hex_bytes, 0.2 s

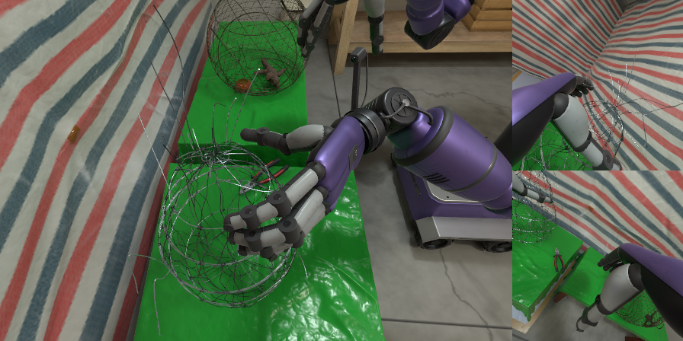R 223 409 785, 0 100 0, -100 0 8, 168, tips 26 -18 216, 37 182 218, 7 183 219, -22 184 213, -49 181 180. L -52 391 322, -98 20 0, 4 19 98, 168, tips 26 43 201, 37 -206 201, 7 -207 202, -22 -208 195, -49 -204 162. Camera 762, -4 77 64, 100 5 0

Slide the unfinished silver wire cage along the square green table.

8008008008008008000008008008008008008008008008008008008008008008007E480085E7F98547F8000800800800800800800800800800800800800800800800
